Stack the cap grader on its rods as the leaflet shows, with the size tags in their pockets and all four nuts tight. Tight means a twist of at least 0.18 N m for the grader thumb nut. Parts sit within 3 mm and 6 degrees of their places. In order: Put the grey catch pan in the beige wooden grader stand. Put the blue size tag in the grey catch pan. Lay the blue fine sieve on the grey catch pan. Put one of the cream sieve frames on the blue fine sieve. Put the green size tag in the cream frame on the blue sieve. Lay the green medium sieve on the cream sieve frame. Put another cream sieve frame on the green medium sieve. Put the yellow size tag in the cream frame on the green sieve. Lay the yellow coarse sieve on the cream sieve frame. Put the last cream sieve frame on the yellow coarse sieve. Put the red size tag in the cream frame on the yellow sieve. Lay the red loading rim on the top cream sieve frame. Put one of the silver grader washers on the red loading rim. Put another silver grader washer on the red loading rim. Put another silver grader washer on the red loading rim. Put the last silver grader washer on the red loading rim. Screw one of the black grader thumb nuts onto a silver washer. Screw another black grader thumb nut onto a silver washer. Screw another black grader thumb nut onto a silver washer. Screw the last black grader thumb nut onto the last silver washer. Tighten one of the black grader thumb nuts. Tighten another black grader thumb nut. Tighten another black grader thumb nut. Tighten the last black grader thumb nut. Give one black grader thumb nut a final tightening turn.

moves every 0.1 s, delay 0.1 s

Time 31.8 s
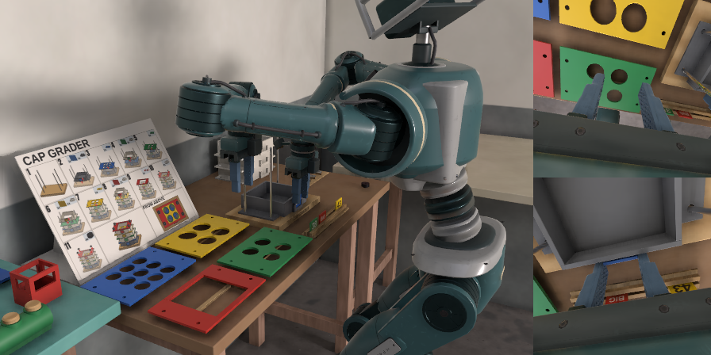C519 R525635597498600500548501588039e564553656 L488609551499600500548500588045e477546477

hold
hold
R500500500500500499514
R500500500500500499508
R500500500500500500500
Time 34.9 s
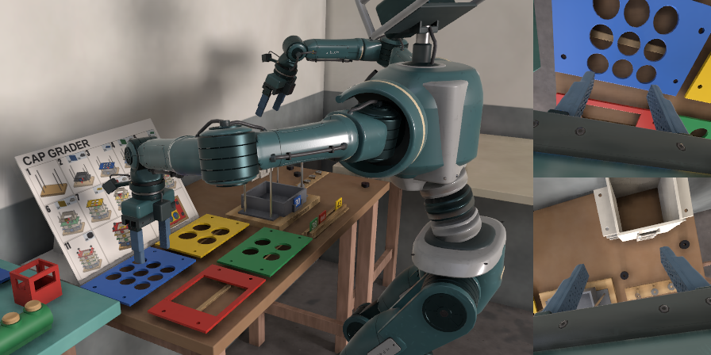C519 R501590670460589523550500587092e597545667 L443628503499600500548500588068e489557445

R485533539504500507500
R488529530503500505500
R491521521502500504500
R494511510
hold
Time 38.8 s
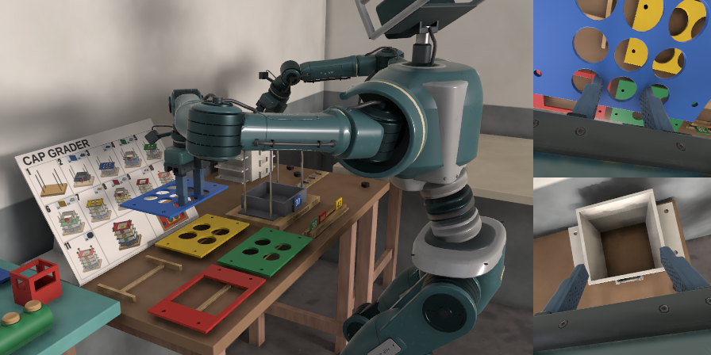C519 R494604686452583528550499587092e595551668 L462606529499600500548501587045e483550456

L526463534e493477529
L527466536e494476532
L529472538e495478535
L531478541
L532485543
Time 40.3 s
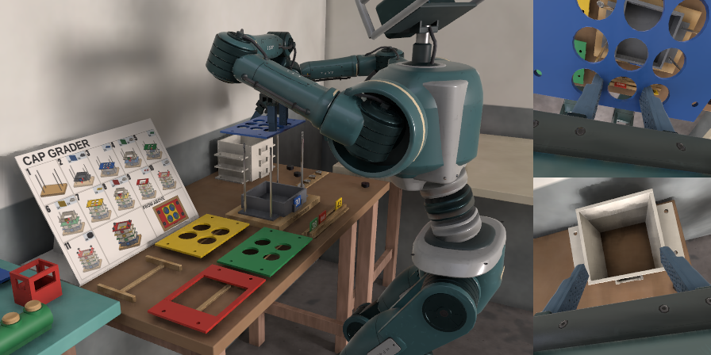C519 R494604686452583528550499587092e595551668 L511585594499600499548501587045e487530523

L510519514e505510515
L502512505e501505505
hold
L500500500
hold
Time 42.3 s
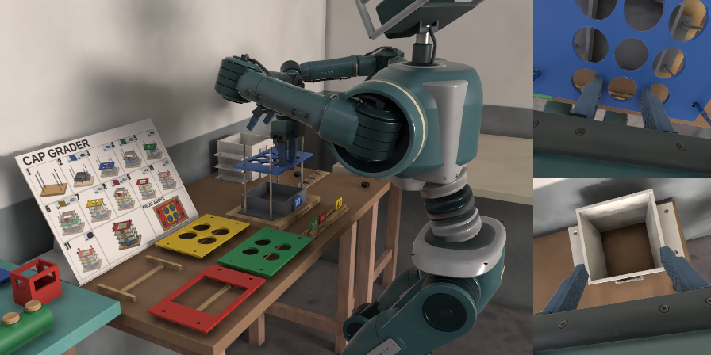C519 R494604686452583528550499587092e595551668 L516613602499600499548501587045e488544533

L500538500
L500531500
L500522500
L500514500
L500510500e502501503
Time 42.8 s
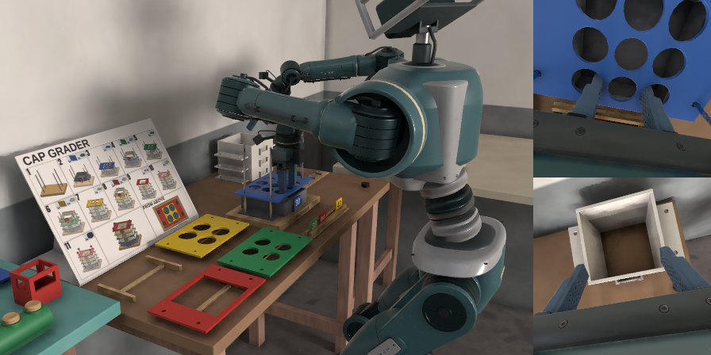C519 R494604686452583528550499587092e595551668 L516630602499600500549501587045e488553535

L500506500e502499503
Le500500500
hold
hold
L500501500500500500517
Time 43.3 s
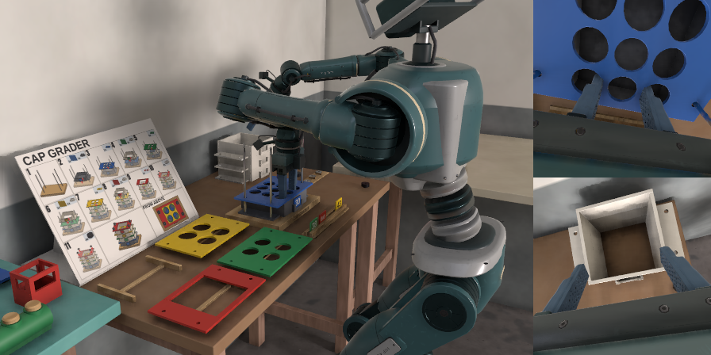C519 R494604686452583528550499587092e595551668 L516633602499600500549501587045e488554536

hold
hold
hold
hold
hold
R493512504 L502487498
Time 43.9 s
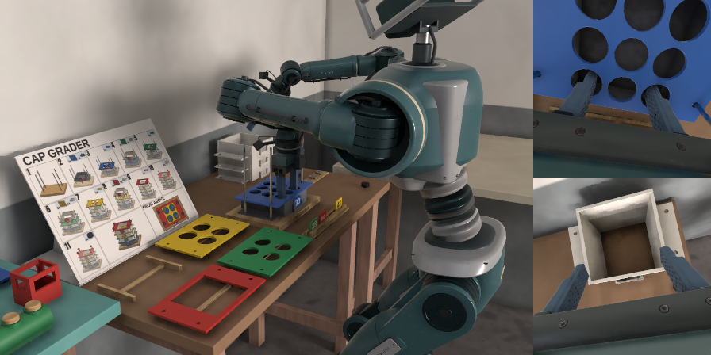C519 R494604686452583528550499587092e595551668 L516633602499600500549501587062e488554536

R486523508 L506476493500500500475
R483529509501500500500 L516480479
R484527508 L526492464
R488522506e484505496 L524499454
R491516505e488504497 L515501450
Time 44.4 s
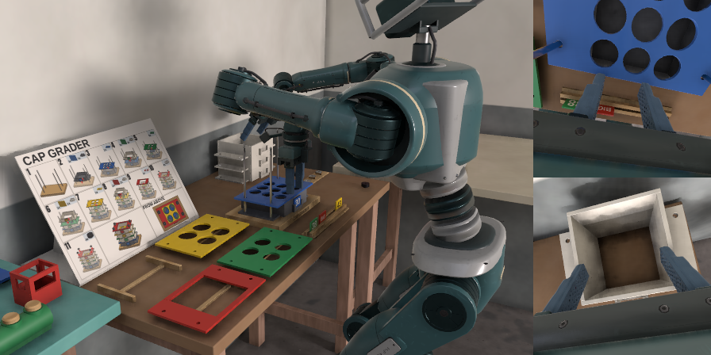C519 R487615690452583529550499587092e586556666 L524626591499600500549500587037e485547529

R492512505 L499501449
R493511504500500500516 L487501449
R495508503 L480502449e484493450
L477502450e488493448
L477502451e490497444
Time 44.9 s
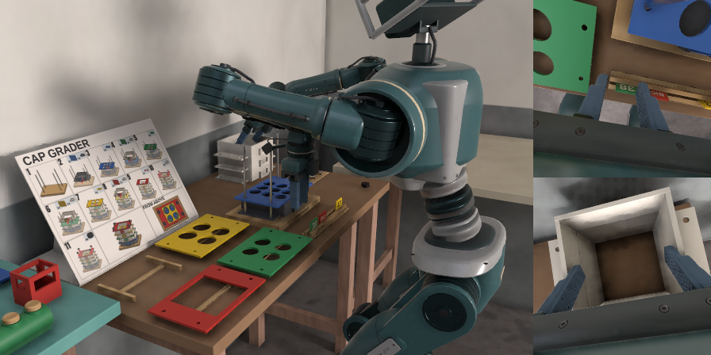C519 R484621692452583529550499587104e582558665 L521627567499600500549500587037e478544512

L476502451e494498441
L478502450
L481501452
L487500459
R500501500500500500500 L492500469
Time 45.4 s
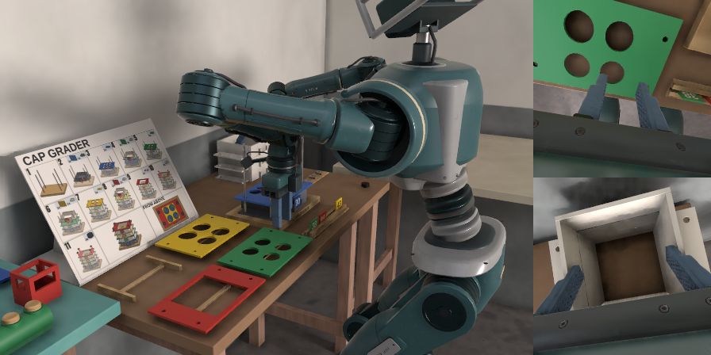C519 R484621692452583529550499587104e582558665 L510628541500600500549500587037e476544480

L497500484
L499501495
hold
hold
R501489498
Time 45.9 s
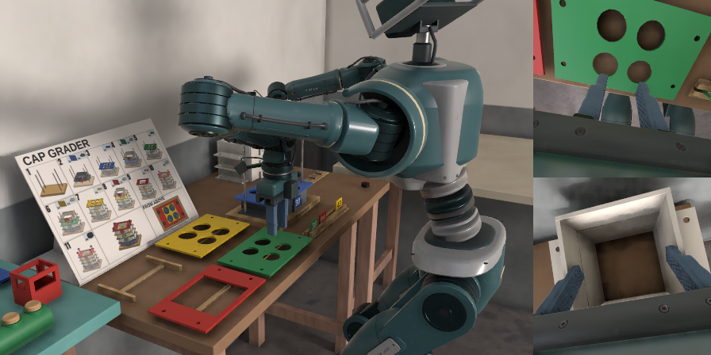C519 R484621692452583529550499587104e582558665 L508628533499600500549500587037e479545470

R502476494
R505464481 L500499500
R508461468
R511461461
R511461459
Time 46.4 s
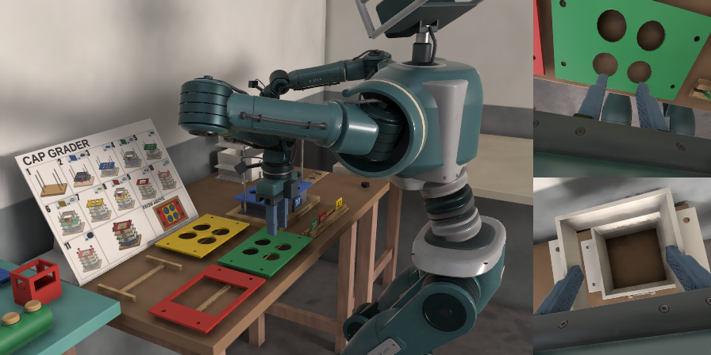C519 R487606683452583529550499587104e588550666 L508628533499600500549501587037e479544470

R511462458
R511463456500499500500
R512466454e505481497
R513469452e503480496
R514475450
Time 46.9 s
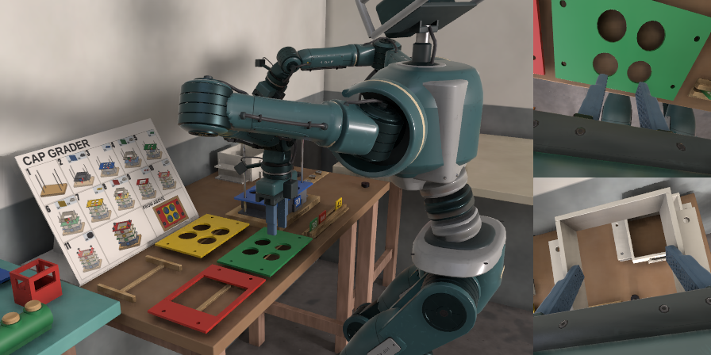C519 R493588660451582529550499587104e592541665 L508628533499600500549501587037e479545470

R514480447
R514487445499499500500
R514493444
R514498444
R514499444500499500500
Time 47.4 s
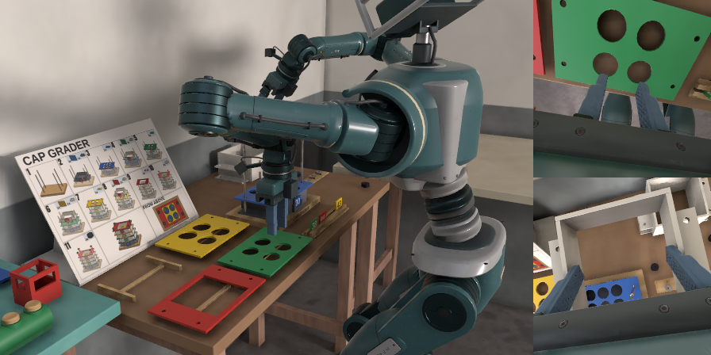C519 R501581632451583528549499587104e586534662 L508628533499600500549501587037e479545470

R514501445e475483484
R513504448e473483482
R510510463
R506514479
R502511492
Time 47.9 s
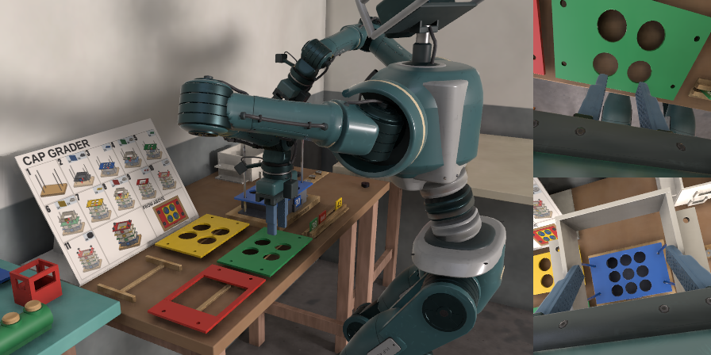C519 R507582609451582528548499588104e576528655 L508628533499600500549500587037e479544470

hold
hold
hold
R502503499
R503506498
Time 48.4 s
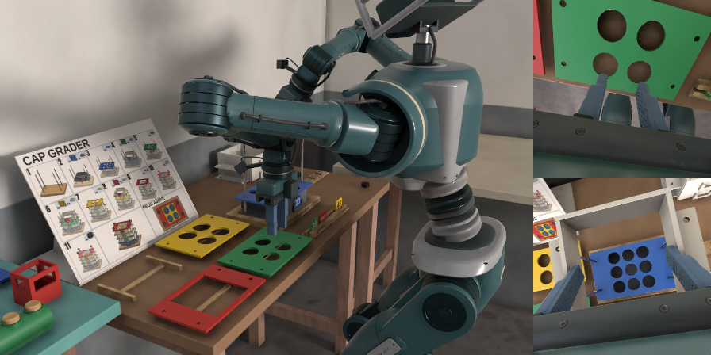C519 R508585607451583528548499588104e574529654 L508628533499600500549501587037e479544470

R502508499
R500507500
R500505500
hold
hold
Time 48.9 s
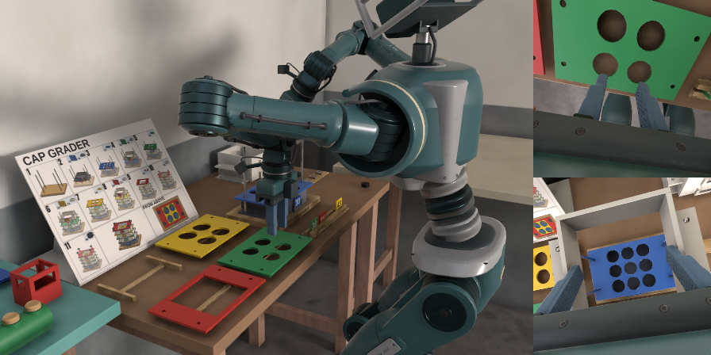C519 R508588606451583528548499588104e573531655 L508628533499600500549501587037e479544470

hold
R500515500
R500531500
R500542500
R500545500
R500547500501500500500
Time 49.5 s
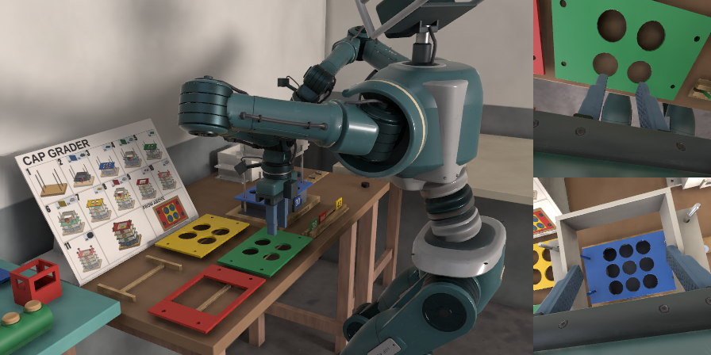C519 R508599606451583528548499588104e570536655 L508628533499600500549501587037e479544470

R500546500e486523498
R500540500
R500532500
R501522500
R500514500
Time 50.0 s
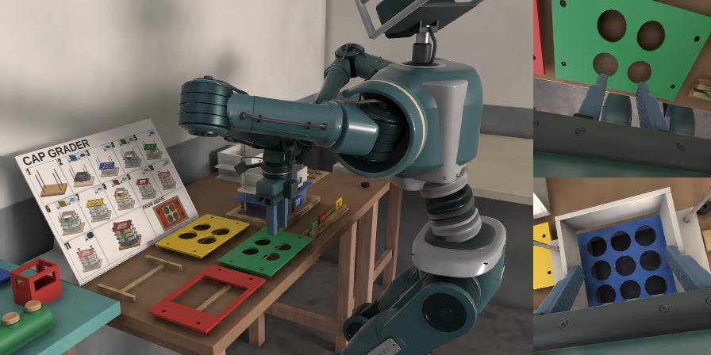C519 R508622606451582528548499588103e563549654 L508628533499600500549501587037e479544470

R500507500
hold
hold
R501501500500500500490
hold
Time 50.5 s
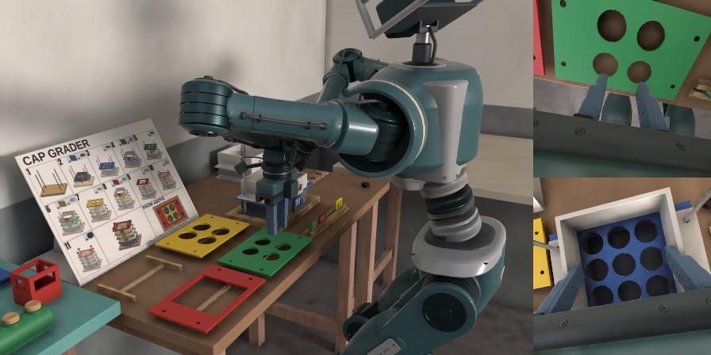C519 R508625606451582528548499588103e563551654 L508628533499600500549501587037e479544470

hold
hold
hold
hold
R507489496 L492488501
R515477491500500499503 L484474503
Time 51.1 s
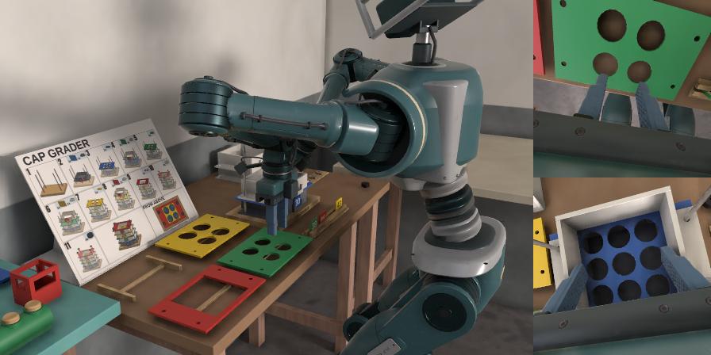C519 R509625606451583528548499588093e563551654 L508628533500600500549501587037e479544470

R524473480498500497500 L478464505e509481485
R532479471496500493474 L476462505e510482488
R535485464495500489500 L479467505
R533490462493500486460 L485477504500501500500
R523495464491500484460 L492488502
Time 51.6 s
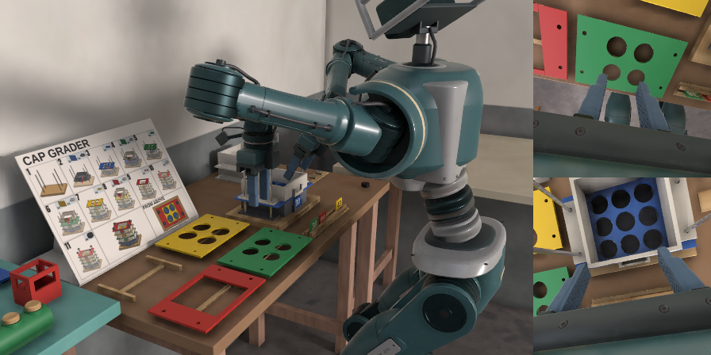C519 R523614593461589523548499588081e561544652 L497610535499600500549500587037e483537463

R513501468490500484500e486500488
R508511470490500483500
R508521471491500484500
R511534473492500486500
R514541475493500488500
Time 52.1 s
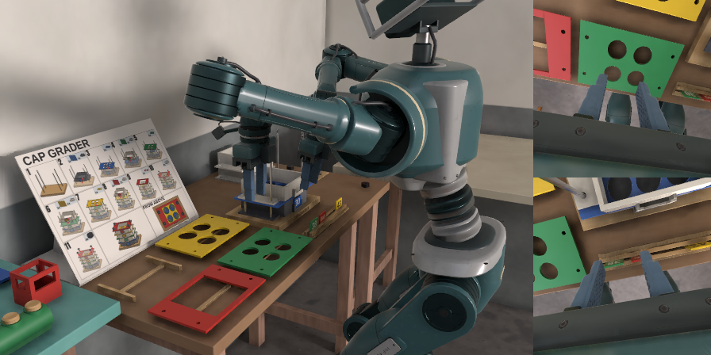C519 R531621575490599506548499588046e551550644 L496608535499600500549500587037e483536463

R512537480494500491500
R509526486496500494500
R505514493498500497500
hold
hold
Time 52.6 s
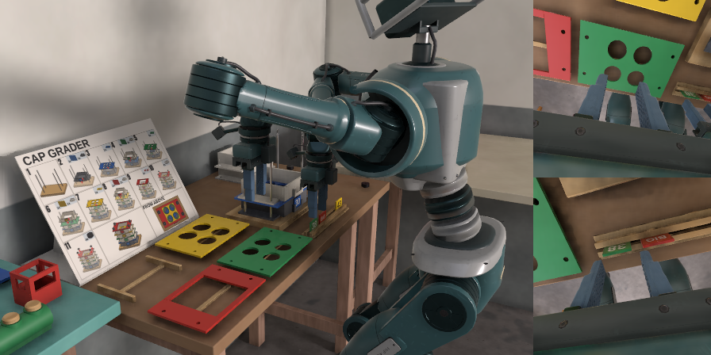C519 R535633569500600500548500588046e547560640 L496608535499600500549500587037e483536463

hold
R498507498
R498515496
R499517497
R500514498
R500508500
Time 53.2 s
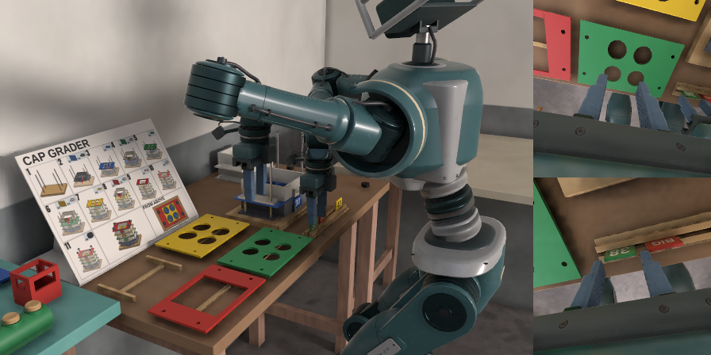C519 R535638568500600500548500588046e546563639 L496608535499600500549500587037e483536463

R500503500
hold
R500500500500500500490
hold
hold
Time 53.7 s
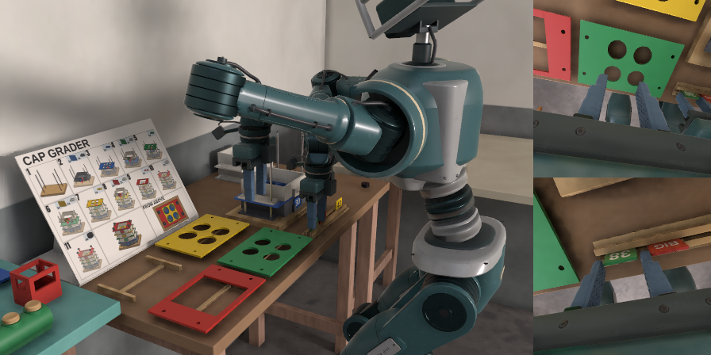C519 R535640568500600500548500588041e546564639 L496608535499600500549500587037e483536463

hold
hold
R500500500500500500494
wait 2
R500488501
R499475504
R498465512502500500500
R496463522504500500500
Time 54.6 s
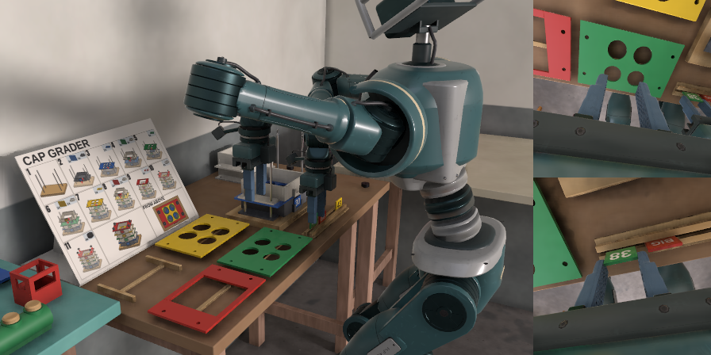C519 R534633569500600500548500588039e548559641 L496608535499600500549500587037e483536463

R493469536506500500500
R492478545507500501500
R492483547508500501500
R491485542507500501500
R488490530506501500500
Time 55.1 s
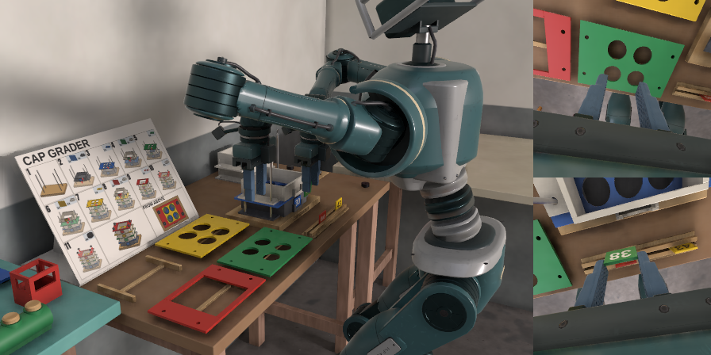C519 R531620587499599510548492587039e557550650 L496608536499600500549500587037e483536463

R487495518505501500500e503491501
R491498508
hold
hold
hold
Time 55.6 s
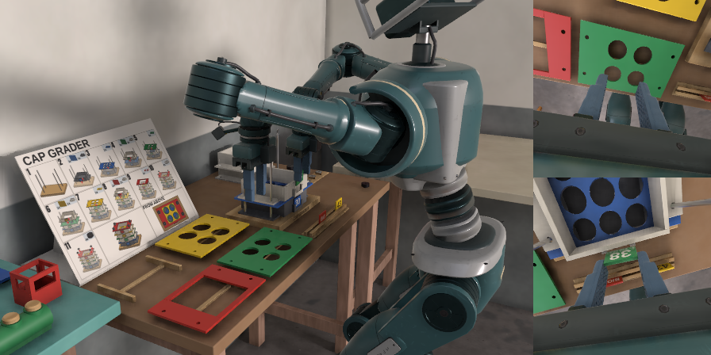C519 R527617596499599517549486586039e560546652 L496608535499600500549500587037e483536463

R498501501
R496503502500500499500
R496504502
R498505501
R500505500
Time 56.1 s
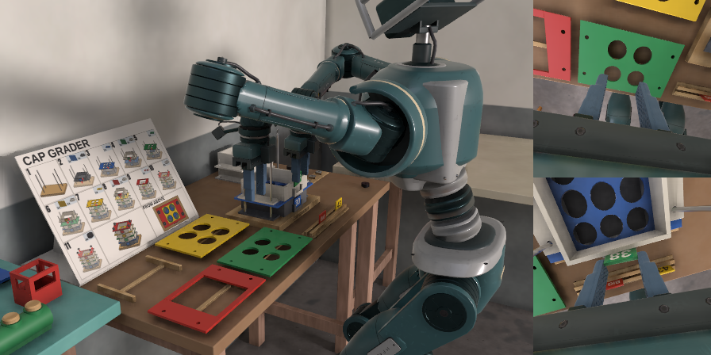C519 R525618597500599517548486586039e560547652 L496608536499600500549500587037e483536463

R500504499
R499502498499500501500
R499502498497499501500
R500502499494499503500
R501503501492499504500
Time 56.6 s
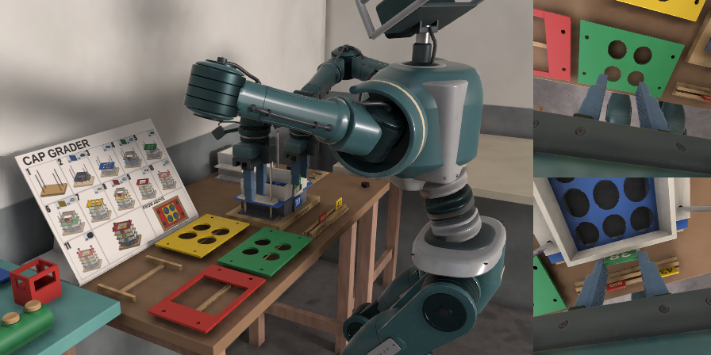C519 R525620596498599514548489587039e560548652 L496608535499600500549500587037e483536463

R501504502492499504500
R501505502493500501500
R501505501495500498500
R500505501497500496500
R500505500497500495500
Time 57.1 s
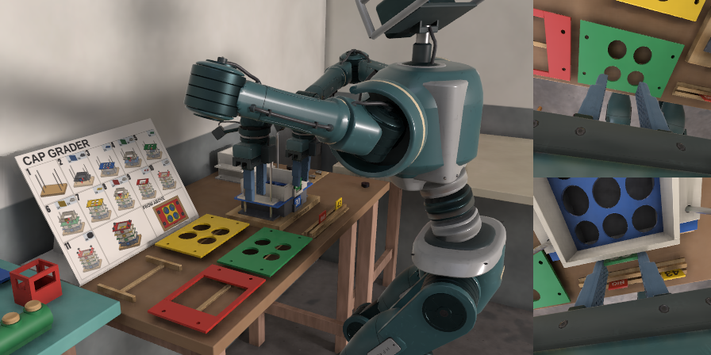C519 R525622597496600502548500588039e567552657 L496608536499600500549500587037e483536463

R499505500497500495500
hold
hold
R500500500
hold
R500500500500500500514
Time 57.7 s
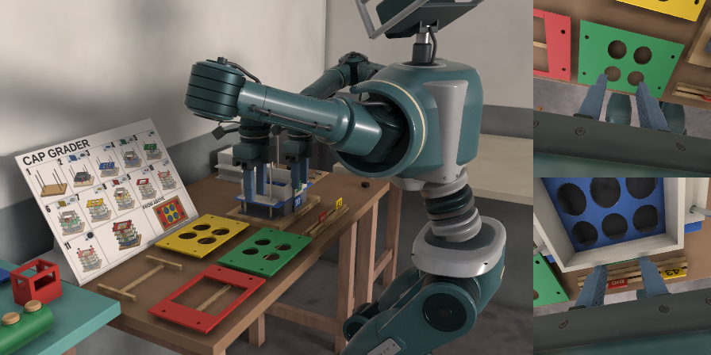C519 R525624597501600499548500588039e567554657 L496608535499600500549500587037e483536463

R500500500500500500508
hold
hold
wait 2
R506490497 L507512499
R510477495500500500525 L515525497
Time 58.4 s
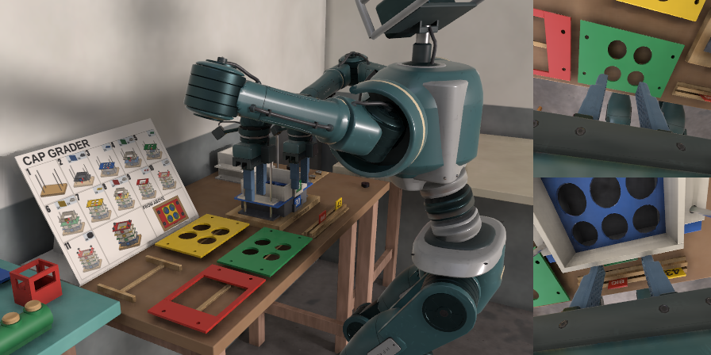C519 R525624597501600499548500588047e567553657 L496609536499600500549500587037e483537463

R504461498 L522536494500499500500
R495451503500500500540 L524539494e492513515
R489446506500500499533 L522534495
R487446508500500500500e504473495 L515523497
R485451516501500502500e509476498 L508512498
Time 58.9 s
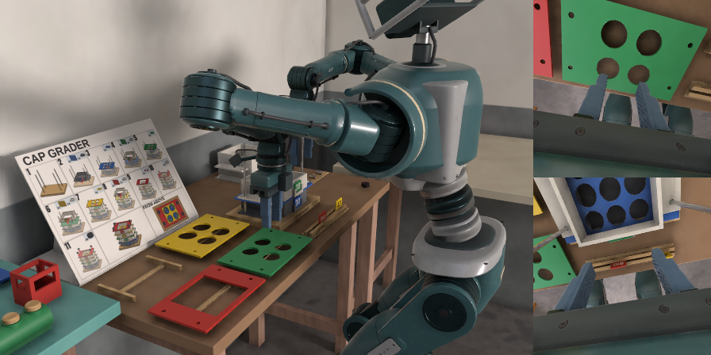C519 R525601598501600499548500588081e570541657 L507626533499600500549501587037e479543469

R485459528503500504500
R485475543504500507500
R485489553506500509500
R486499558507501510500
R486501558507501511500
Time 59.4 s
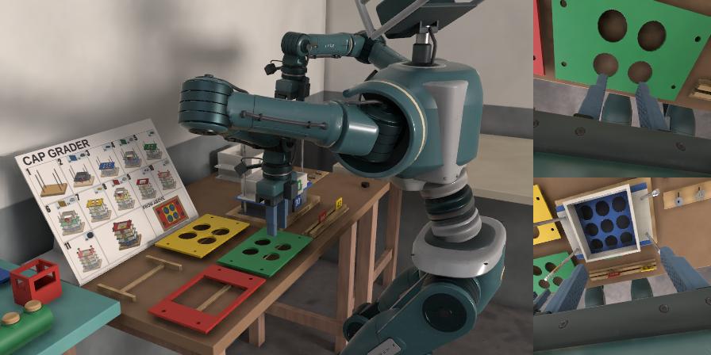C519 R517586614492600504547500588092e579538660 L508628533499600500549500587037e479544470

R486503558506501511500
R485506557506501510500e524510509
R484514554506500510500e520511507
R483521551506500509500
R483526548505500509500
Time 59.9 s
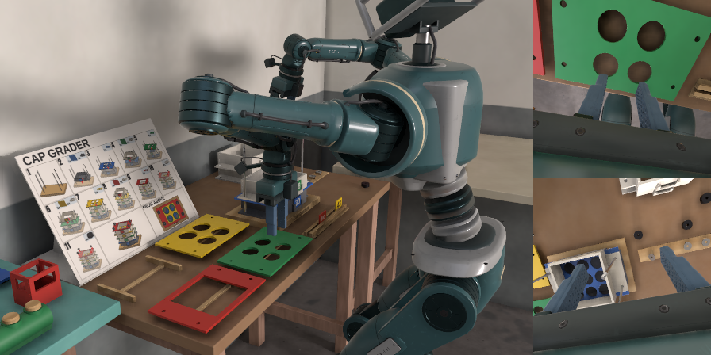C519 R509589644474595515549500587092e592544666 L508628533499600500549500587037e479544470

R483528547505501509500
R483529547505501508500
R482529547505501508500
R481529546505500509500
R482529544505500508500
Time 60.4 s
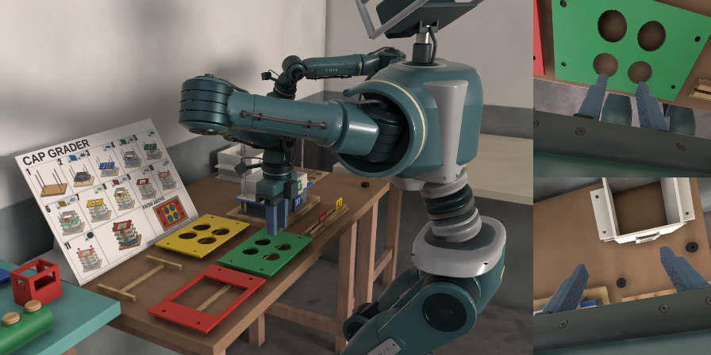C519 R500605672459588524550499587092e596554668 L508628533499600500549500587037e479544470

R486523536504500507500
R490516525503500505500
R494508513
hold
R499500500500500501500
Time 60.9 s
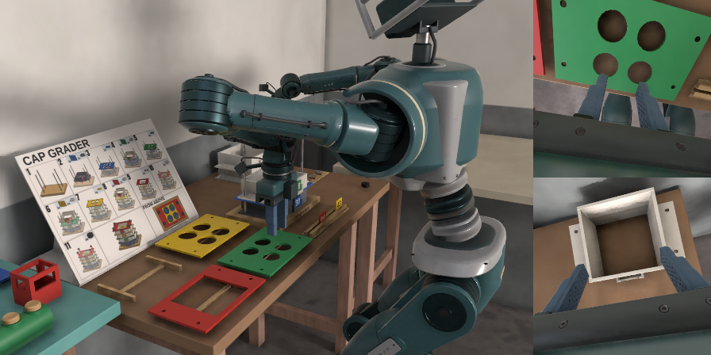C519 R494614686452583529550499587092e595558668 L508628533499600500549500587037e479544470

hold
hold
L500515500
L501529500
L501532500e494524508
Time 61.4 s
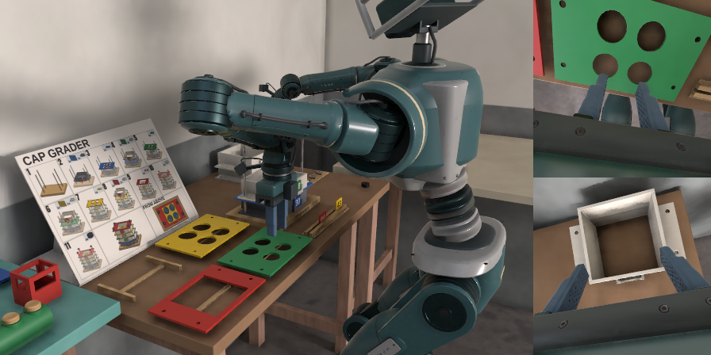C519 R494614686452583529550499587092e595559668 L508630533499600500549500587037e478545470

L500526501e496526503
L500520501
L500516500
L500509500
hold
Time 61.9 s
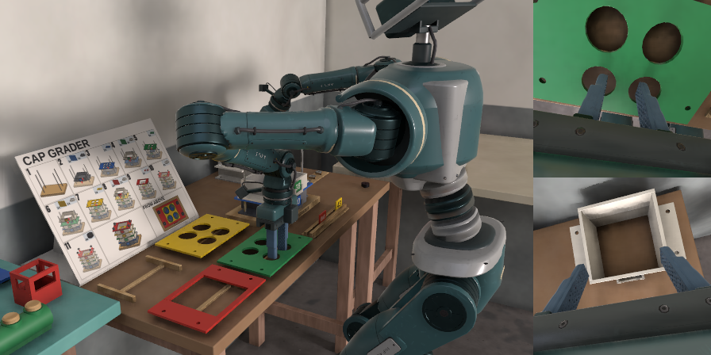C519 R494614686452583529550499587092e595559668 L508644533499600500549500587037e476556473

hold
L500500500500500500471
hold
hold
hold
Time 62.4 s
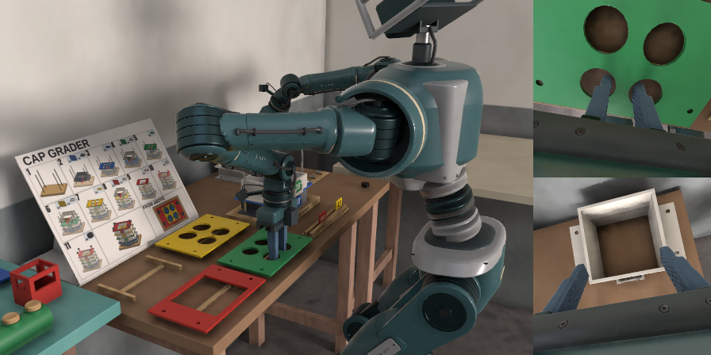C519 R494614686452583529550499587092e595559668 L508644533499600500548500587023e476556473

hold
hold
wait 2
L500488500
L500475501
L500462504
